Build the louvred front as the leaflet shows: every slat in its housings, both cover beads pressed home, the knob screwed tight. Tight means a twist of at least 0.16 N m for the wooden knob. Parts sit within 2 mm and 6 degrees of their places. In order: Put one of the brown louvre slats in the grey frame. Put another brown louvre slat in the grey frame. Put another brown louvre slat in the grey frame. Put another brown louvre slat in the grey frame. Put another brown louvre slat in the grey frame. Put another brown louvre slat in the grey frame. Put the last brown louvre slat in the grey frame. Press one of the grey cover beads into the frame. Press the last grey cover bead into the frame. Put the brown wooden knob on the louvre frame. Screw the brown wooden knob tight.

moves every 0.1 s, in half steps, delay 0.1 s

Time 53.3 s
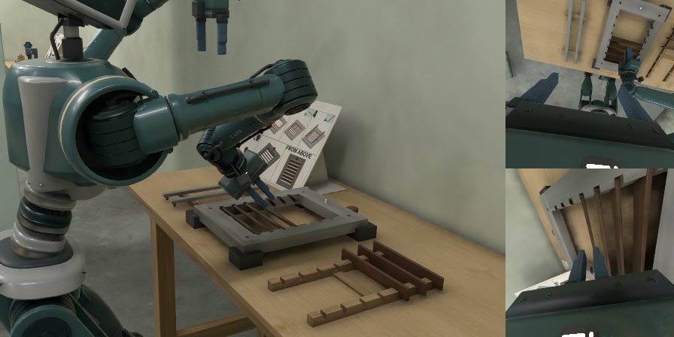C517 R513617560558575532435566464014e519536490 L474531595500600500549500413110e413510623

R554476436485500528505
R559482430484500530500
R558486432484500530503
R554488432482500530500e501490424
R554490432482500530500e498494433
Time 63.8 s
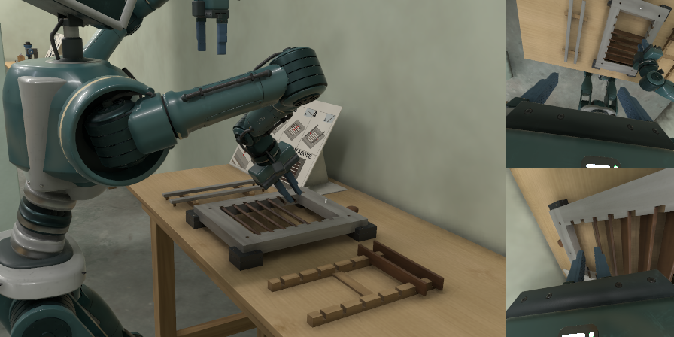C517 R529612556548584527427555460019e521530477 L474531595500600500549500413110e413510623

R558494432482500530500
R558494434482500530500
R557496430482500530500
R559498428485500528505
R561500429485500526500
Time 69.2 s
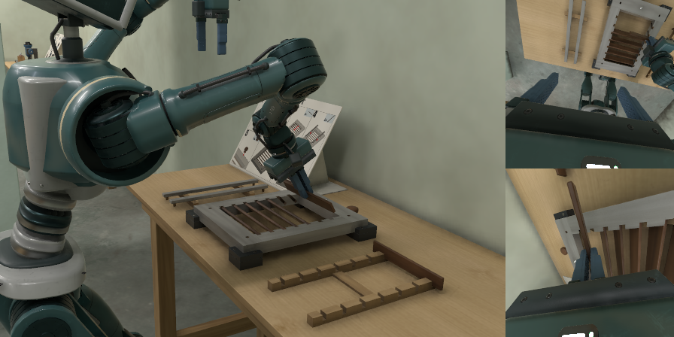C517 R534611557547586523425552458006e520527478 L474531595500600500549500413110e413510623

R465524560515500472500
R470530553513500475500
R482530536508500485500
R493528521
R505522511
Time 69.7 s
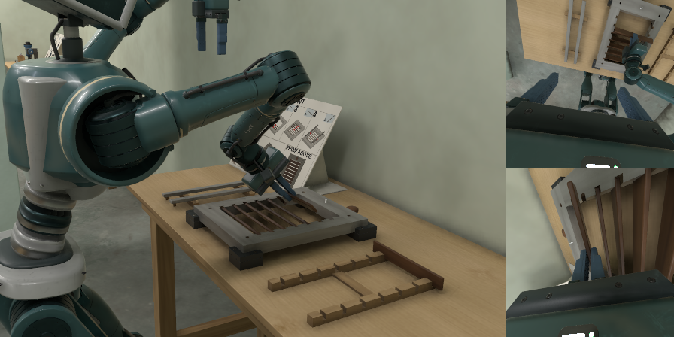C517 R526617570563572531438570464006e516534496 L474531595500600500549500413110e413510623

R507516505e497506508
R504510502
R502504502
hold
hold
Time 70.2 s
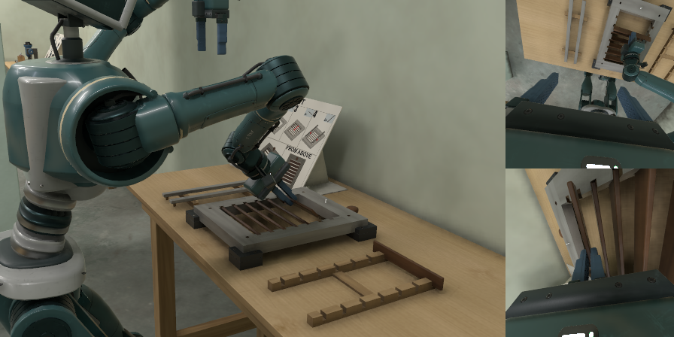C517 R528621572563571531438570465006e515537499 L474531595500600500549500413110e413510623

hold
R502504500
R504508500
R504510502
R504506502
R504506502
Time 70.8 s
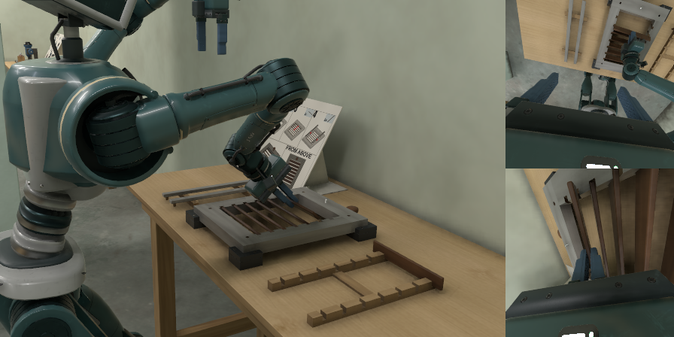C517 R528622572563572531438570465006e515538499 L474531595500600500549500413110e413510623

R504504502
R502504504
R501504506
R502506504502500502500
R504508502
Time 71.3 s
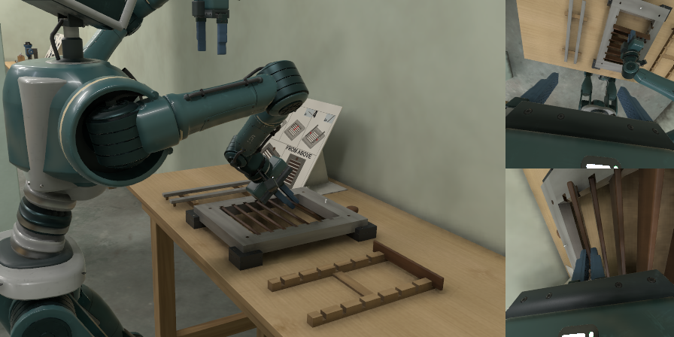C517 R529624573563572531438570465006e515539500 L474531595500600500549500413110e413510623

R506508503502498500500
R506508503502498500500
R508508503504498502500
R508508501
R508508501502498502500
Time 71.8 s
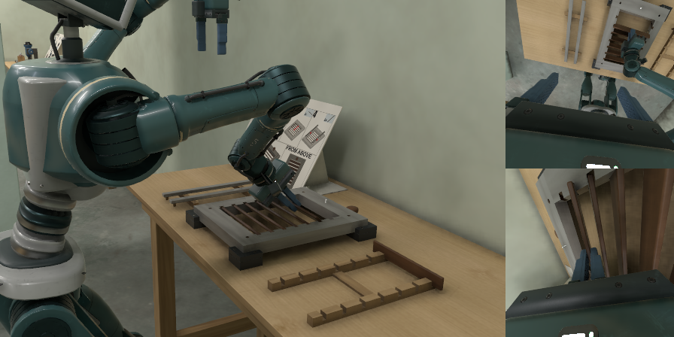C517 R531626574561572533437570465006e516541499 L474531595500600500549500413110e413510623

R508508503
hold
hold
hold
R500500498500500498514
R500500498500500500505
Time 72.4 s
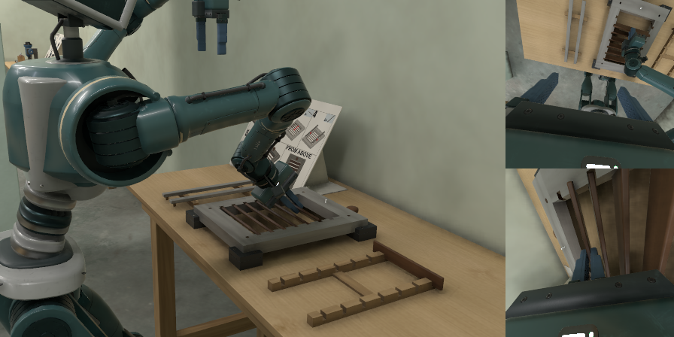C517 R532627574560572534437569465006e516542498 L474531595500600500549500413110e413510623

hold
hold
hold
hold
R492492497
R485482492
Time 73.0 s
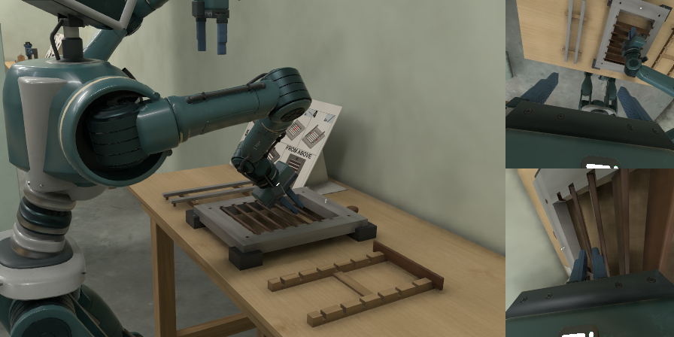C517 R532627574560572534437569465011e516542498 L474531595500600500549500413110e413510623

R477472487
R476468483
R488468486
R503470488498500504503
R523470477493500511500
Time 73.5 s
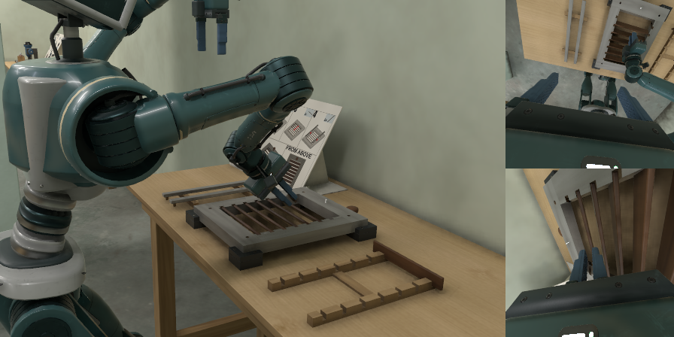C517 R527619571560572534437569465011e517536495 L474531595500600500549500413110e413510623

R537468460490500519504e513460445
R549470447487500525500
R557474440485500526503
R562484435485500528500
R562488433482500530503
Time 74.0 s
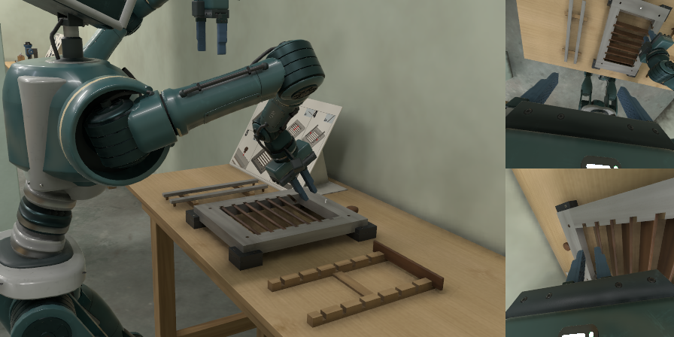C517 R537613560547584527427554459018e520528481 L474531595500600500549500413110e413510623

R560490433482500530500
R560492433482500530503
R561496431482500530500
R561498431485500528503
R558502434485500526500
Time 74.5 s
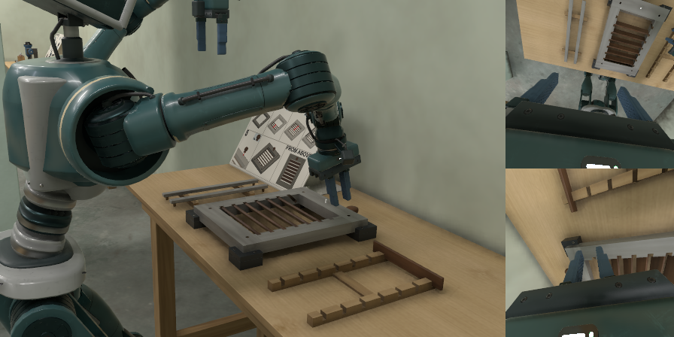C517 R555610541520597512415523453027e523531467 L474531595500600500549500413110e413510623

R558506436485500524500
R562510435487500521500
R564514433490498517500
R566520435
R564528439498500504500
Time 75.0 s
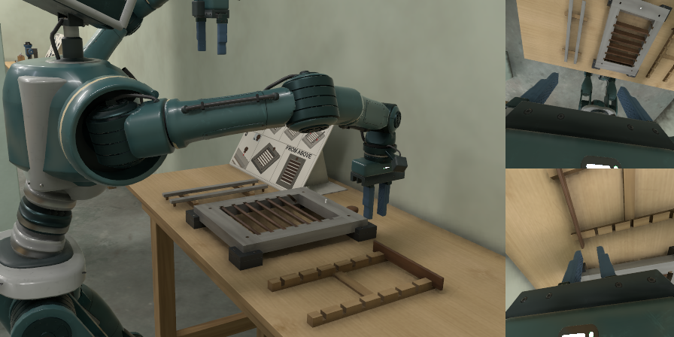C517 R571612523500600501413501451027e525540465 L474531595500600500549500413110e413510623

R559542445
R552556454
R536566470
R520566482
R509554493
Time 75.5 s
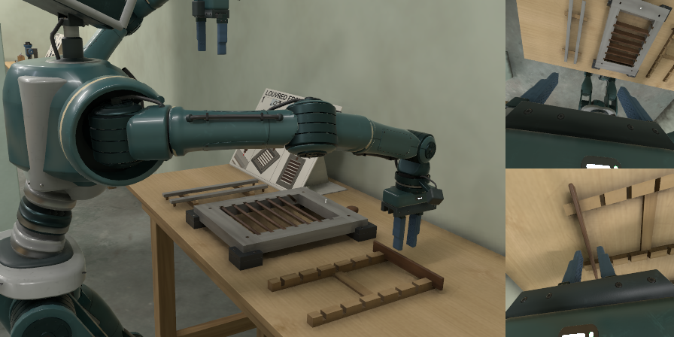C517 R583626511499600501412499452027e526550466 L474531595500600500549500413110e413510623

R504538497
R502518500
R500506500
hold
hold
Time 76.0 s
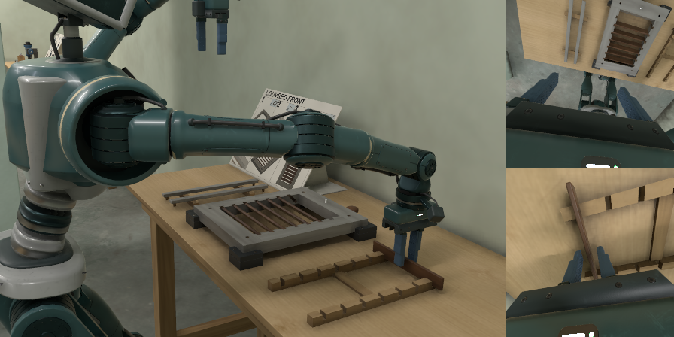C517 R584632511499600501413500452027e526556468 L474531595500600500549500413110e413510623

hold
hold
R502500500500500500493
R502500500500500500473
hold
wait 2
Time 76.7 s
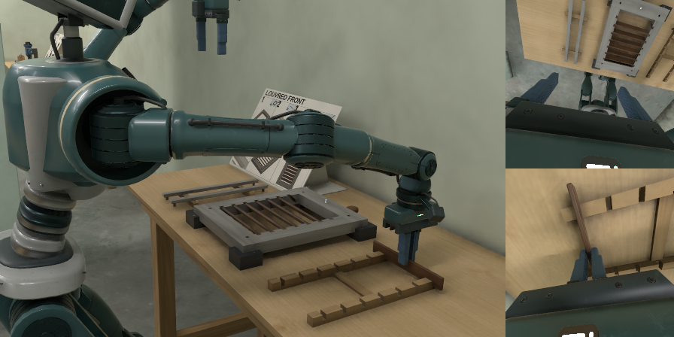C517 R585632511500600501412500452007e526556469 L474531595500600500549500413110e413510623

hold
hold
R500492500
R500482500
R500472498
R500468498
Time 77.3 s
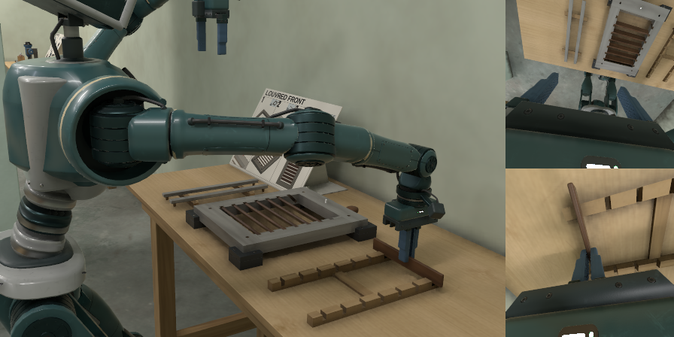C517 R584631511500600501413500452006e526555468 L474531595500600500549500413110e413510623

R500466500e500476498
R495464507
R479458522
R464452534
R450452550
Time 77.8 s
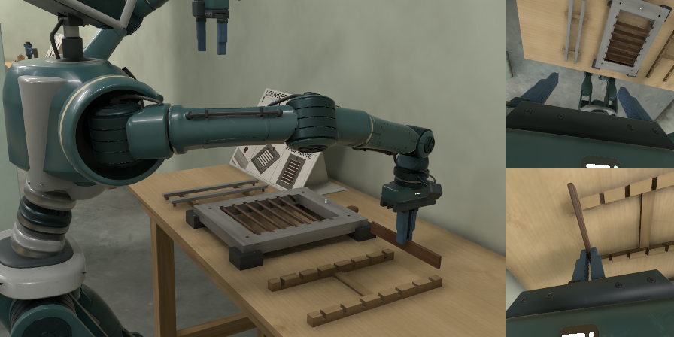C517 R582620514500600501412500452006e526548466 L474531595500600500549500413110e413510623

R438460561500500498500
R435470569503500494500
R437478571505500489500
R439486575510500483500e493464509
R437492575511500479500
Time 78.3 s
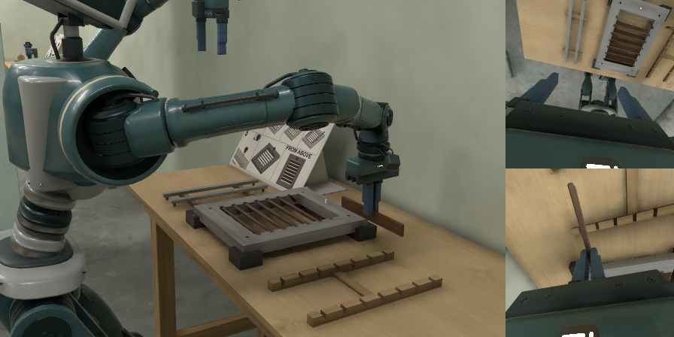C517 R566611530506600503413507452006e525539466 L474531595500600500549500413110e413510623

R435496575513500475500
R435498575515500474500
R439498575515500472500
R443500574516500470500
R447502574516500468500
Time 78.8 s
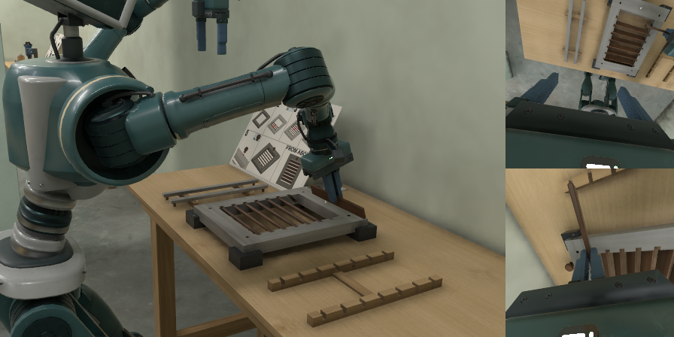C517 R550611550530594515418534454006e522530472 L474531595500600500549500413110e413510623

R449504570516500468500e485498557
R452508567518502466500e487512559
R454516563518502468500e482516568
R461522560515500472500e480522570
R467526555513500475500
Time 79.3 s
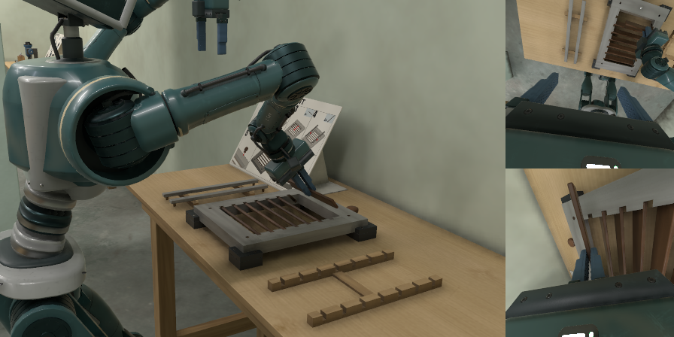C517 R537613568556578528432562461006e518530488 L474531595500600500549500413110e413510623

R481530538
R493528521503500494500
R503522510
R505516505
R506510501
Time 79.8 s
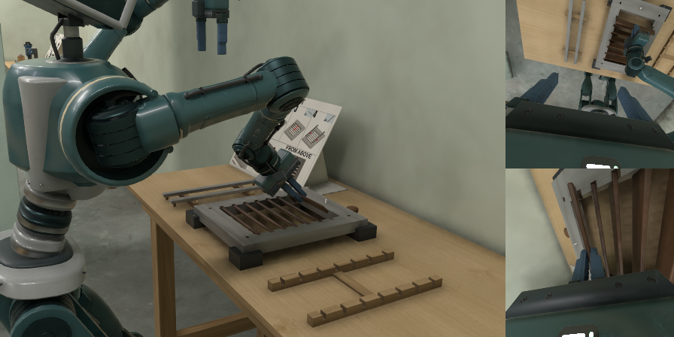C517 R534620576563571531438570465006e515537499 L474531595500600500549500413110e413510623

R504508500
hold
hold
hold
R504502500
R506506501
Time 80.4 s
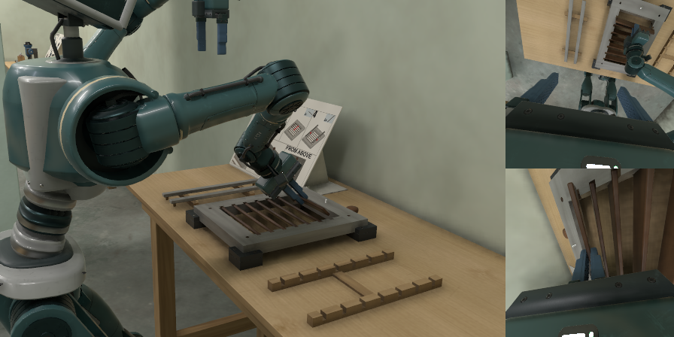C517 R535621576563571531438570464006e515538499 L474531595500600500549500413110e413510623

R506508503
R504508502
R503508504
R503506504
R502504504
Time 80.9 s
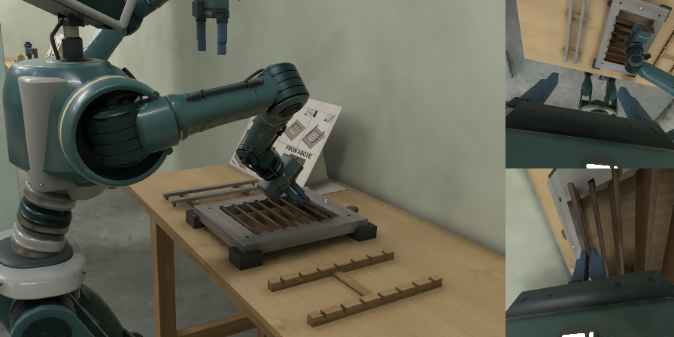C517 R536623576563571531438570465006e515540500 L474531595500600500549500413110e413510623

R502504504
R504506502
R506506503502498502500
R506508503
R506508503502498502500
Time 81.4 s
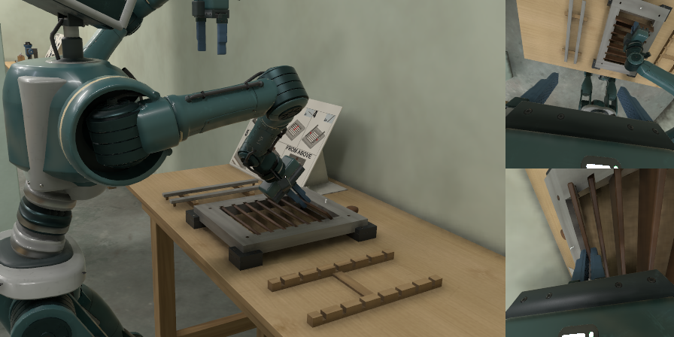C517 R537625577562572532438570465006e515541500 L474531595500600500549500413110e413510623

R506508503
R506508503502498500500
R506508503502498500500
R506508503502498502500
Re505512495
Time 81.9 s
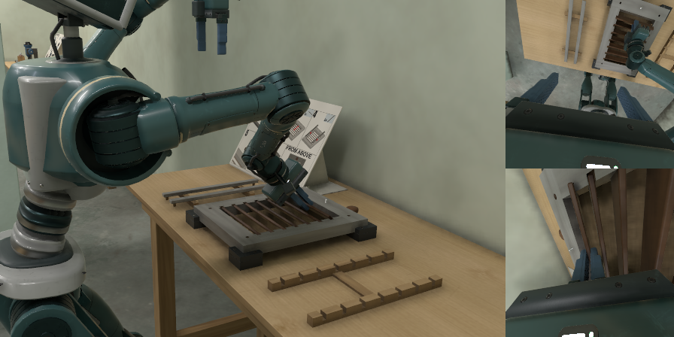C517 R538626578561571534438570465006e516543499 L474531595500600500549500413110e413510623

hold
hold
hold
R500502500500500500514
R500502500500500500505
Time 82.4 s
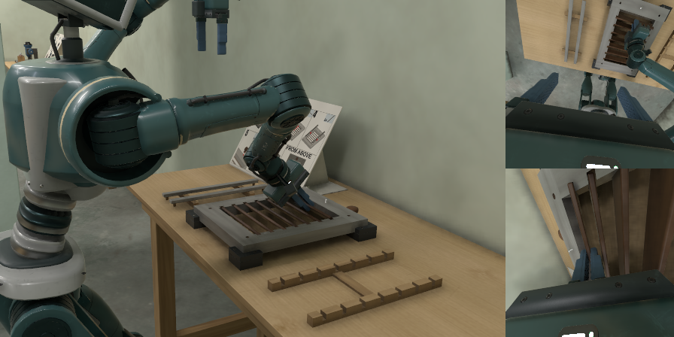C517 R539627578561572534437570465006e517545498 L474531595500600500549500413110e413510623

R500500500
hold
hold
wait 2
R494492497 L496506502500500500494
R489484493 L492512501500500500488e485496504
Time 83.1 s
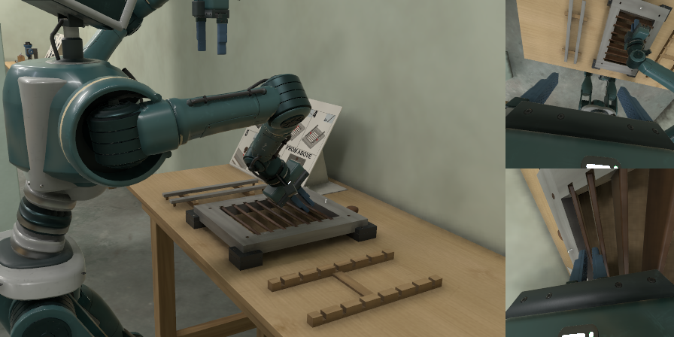C517 R539627578561572534437570465011e517545499 L474531595500600500549500413110e413510623

R481476490 L488522503e475494505
R476470485 L483528504500500500494e467494506
R478460483 L481534508e465500508
R484454486 L479538508500500500494e463502508
R491466493498496500500 L479540506e469508510
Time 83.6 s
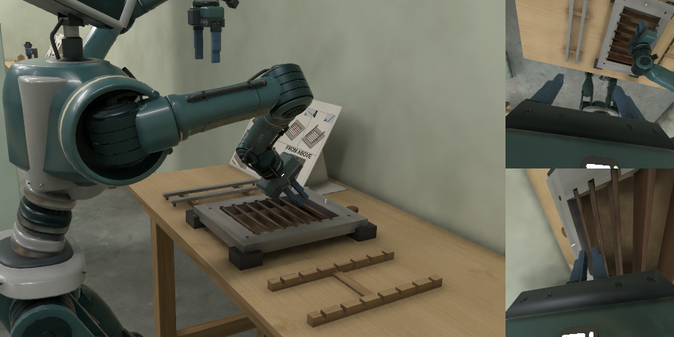C517 R534620575561572535437570465011e517539496 L471537596500600500549500413092e407510624

R497484496494490501500 L479538506500500500495
R498494496490482503500 L479540506
R497494492488476503500 L477540505500500500494
R497490490486472502500 L477538507
R498490486483468504503 L477538507500500500494
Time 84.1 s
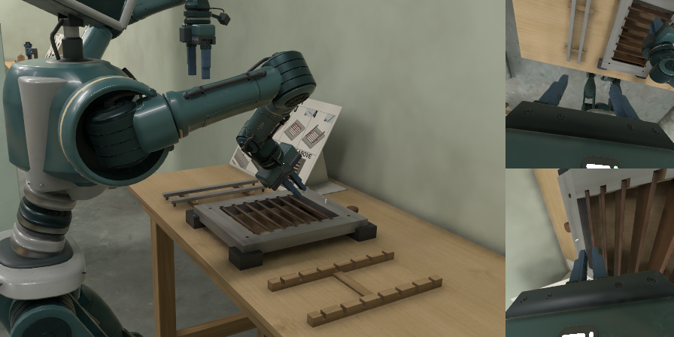C517 R533615573556574537442567454011e518533492 L465548598500600500549500413075e400514628

R498492482483466504500 L479538506
R501494476481466504504 L479540506500500500494
R501492472481468504500e509486461 L479538506
R502492468481466504504e511494455 L479538506500500500494
R503494462483466504500e510494453 L481538504
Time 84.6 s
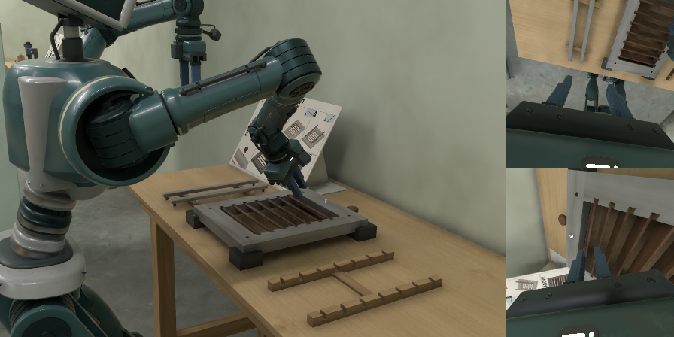C517 R532613568542582539457555429018e519528483 L459558600500600500549500413063e394520632

R503494458483466504504e507490455 L481540504498500502494
R501496456481468504500e510500453 L483542504
R501496454481466504504e512510449 L483544504500500500494
R506500450481466504500e510512451 L483542504
R508498447481466504504 L483542506500500500495
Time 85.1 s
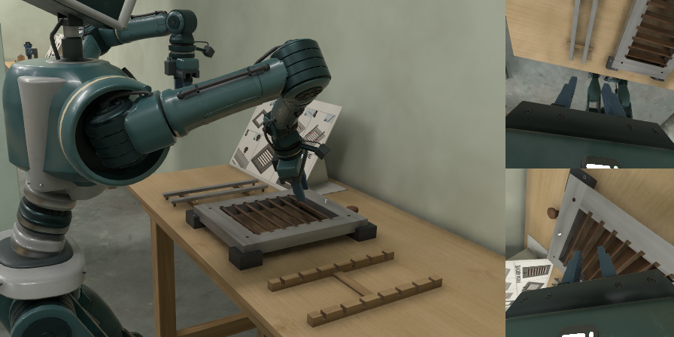C517 R532611558529589536478543413030e522528470 L455568600500600499549500413047e389526634

R509498441481466504500 L485542506
R510500435481466504504 L485544504
R512500431481466504500 L486542502
R511500427481466504504 L488542503
R511502425481466504500 L490542503e486514502
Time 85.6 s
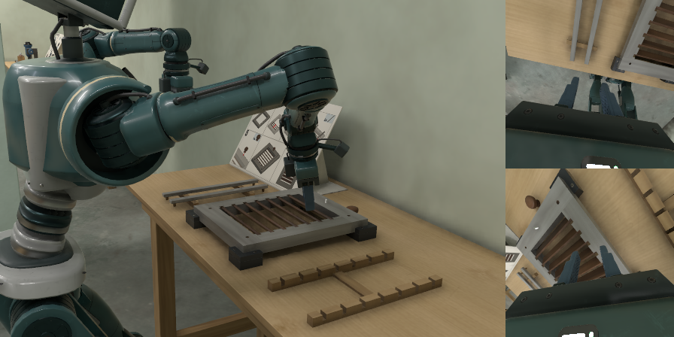C517 R535611541514595527508526404038e523529457 L451580602500600500549500413040e384533636

R509504421481466504504 L490544503e488512501
R510504419483466504500 L491544505
R512504415484466502504e493522443 L492544503
R519506410482466502500 L494540501
R521508406481468504504 L496534500
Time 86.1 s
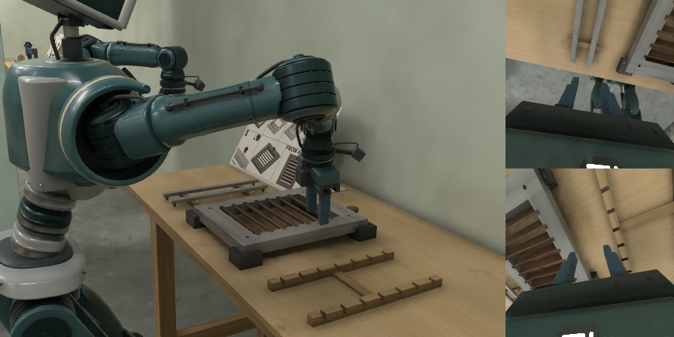C517 R538612519505599515537512408050e521532442 L448592603500600500549500413040e381537636

R521506412483470504500 L498526500
R515506421486474502504e489524458 L498518502
R511504441488480501500e492522469 L498508502
R507504461492486501500
R504502480
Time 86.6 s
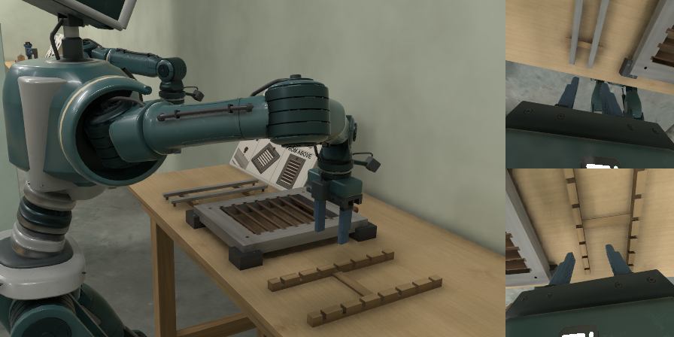C517 R542613498500600502559502419058e518538429 L447598603500600500549500413040e380539637

hold
hold
hold
B504500500
B516500500
L502502500 B532500500
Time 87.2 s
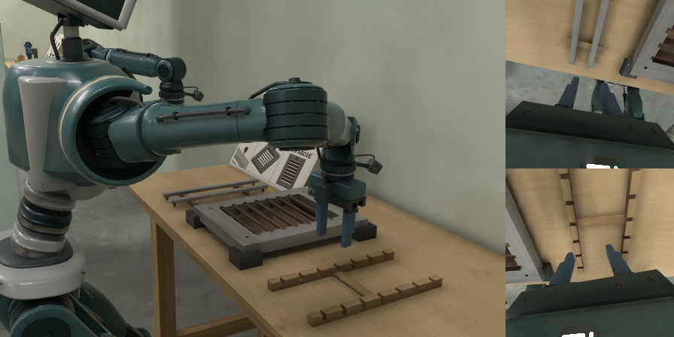C517 R543613496500600500561501421058e518538428 L448598603500600500549500413040e381539637

L506504503500500500500 B546500500
B552500500
B549500500
B540500500
B525500500
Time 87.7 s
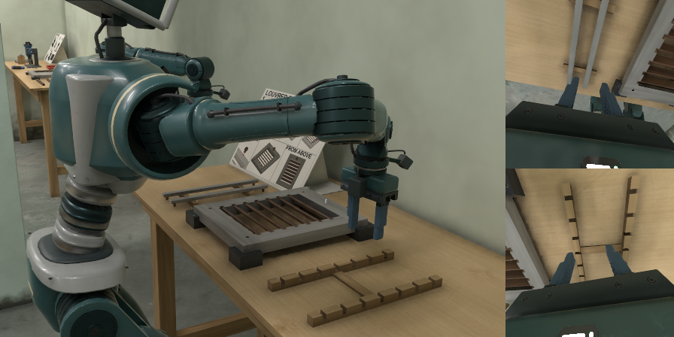C517 R563614507499600500561501421058e537538439 L467598614500600500549500413040e400539648

L496498498
hold
hold
hold
hold
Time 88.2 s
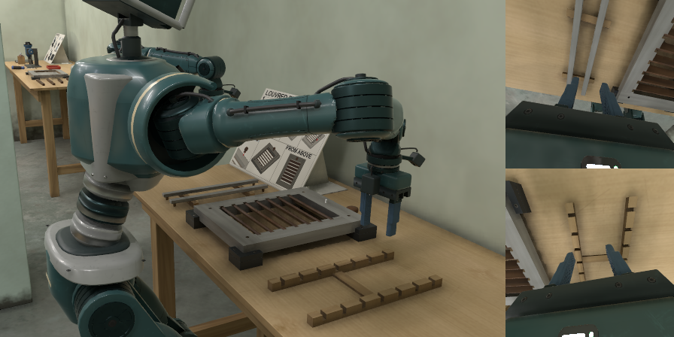C517 R568613509500600500561501421058e542538442 L472598617500600500549500413040e405539651

hold
hold
L502510502
L506524503
L510540503
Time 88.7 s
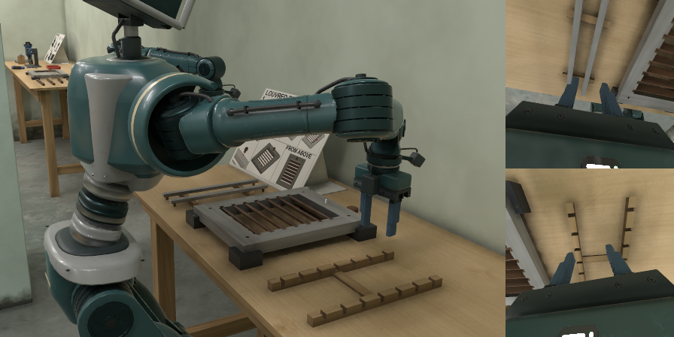C517 R568613510500600500561501421058e542538442 L473598617500600500549500413040e405539651

L514554504
L515568506
L515574508
L513576508
L511576505e528514503
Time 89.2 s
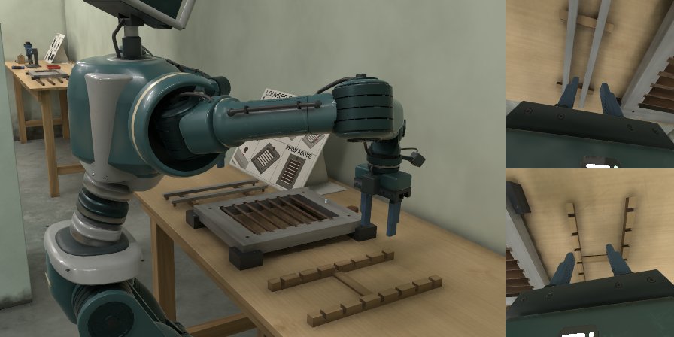C517 R568613510500600500561501421058e542538442 L476614618500600500549500413040e411543652

L510570503e528510503
L506560501
L502546500
L500534500
L502520502e502520500
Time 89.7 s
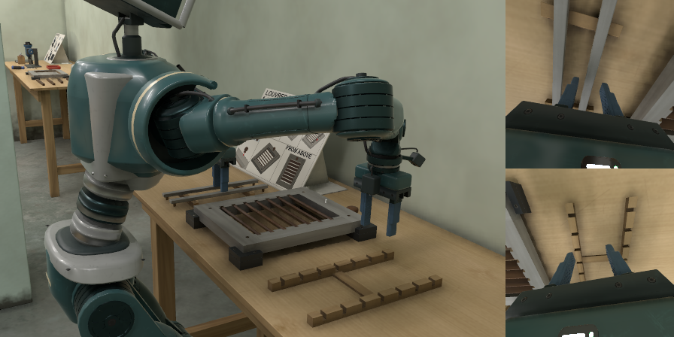C517 R568613510500600500561501421058e542538442 L478631619500600500549500413040e417547653

L502512502e500516500
Le498510500
hold
hold
hold
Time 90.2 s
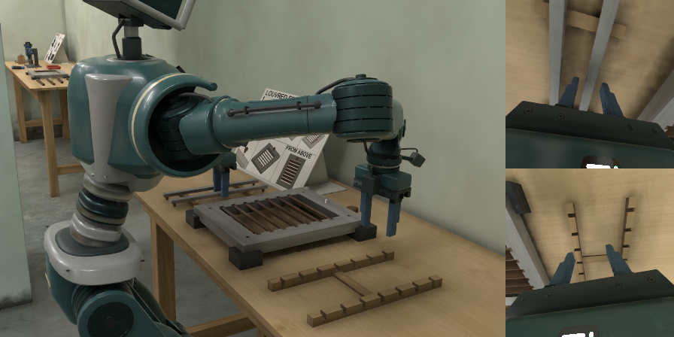C517 R568613510500600500561501421058e542538442 L478634619500600500549500413040e418550653

L500500500500500500460
hold
hold
hold
hold
hold
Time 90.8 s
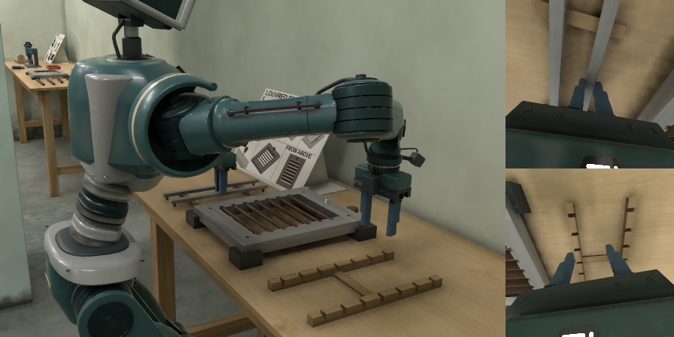C517 R568613510500600500561501421058e542538442 L478634619500600500549500413017e418550653

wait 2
L500494500
L502486500
L502476500
L502470502
L502468500
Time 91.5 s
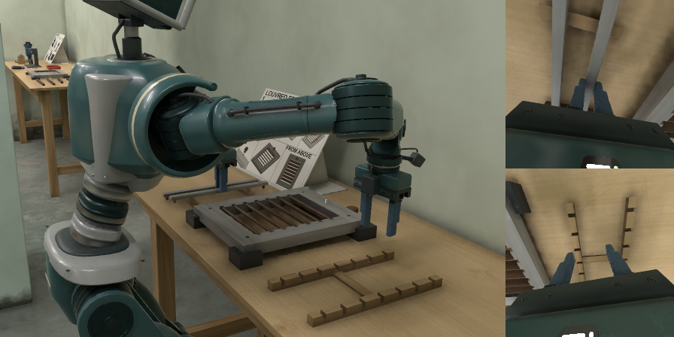C517 R568614510500600500561501421058e542538442 L479631620500600500549500413017e417549653

L502468496
L510456485
L521444472
L534444454
L544450437
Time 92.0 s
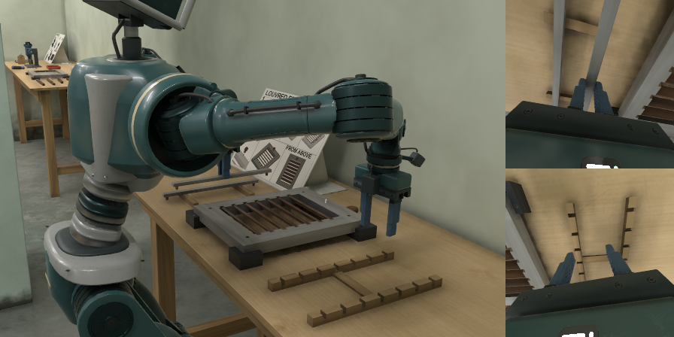C517 R568613510500600500561500421058e542538442 L482619616500600500549500413017e418545653

L551460428e588466486
L553468424e593464479
L554476422
L554482422
L554488422
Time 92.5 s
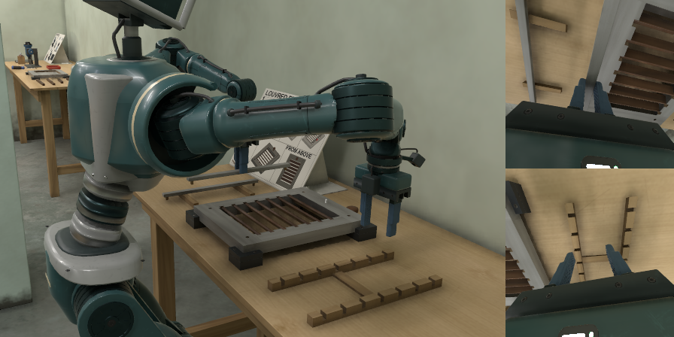C517 R568614510500600500561500421058e542538442 L495610596500600500549500413017e440537648

L554490418
L556496420
L555502424e581494443
L556504422
L555506424
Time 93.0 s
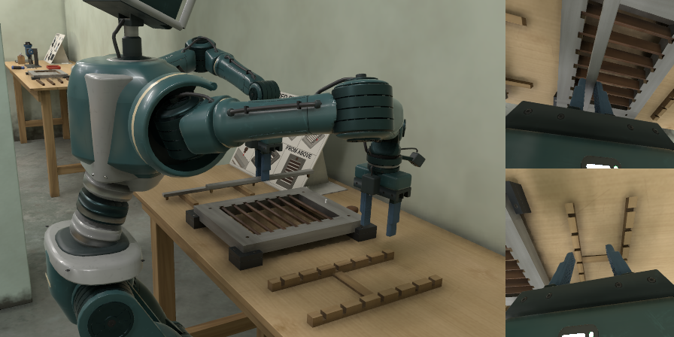C517 R568613510500600500561500421058e542538442 L508609577500600500549500413017e464536635

L554510422
L553514424
L551518424e557512428
L551522428
L548528437
